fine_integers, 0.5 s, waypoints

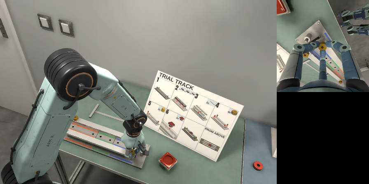R 321 -217 84, 0 -1 -100, -42 91 -1, 19, tips 0 -18 146, 15 8 147, -15 8 147. Base. Camera -194 -376 1011, 67 20 -71, 34 -94 6
32080,-21719,8369,-6795,30667,-109,1860,0,-1800,14634,1504,819,14664,-1463,820,14679,0,0,0

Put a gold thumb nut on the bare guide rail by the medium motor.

32020,-21713,7976,-6793,30669,-108,386,0,-1024,14365,585,154,14166,-654,304,14304,9,0,0
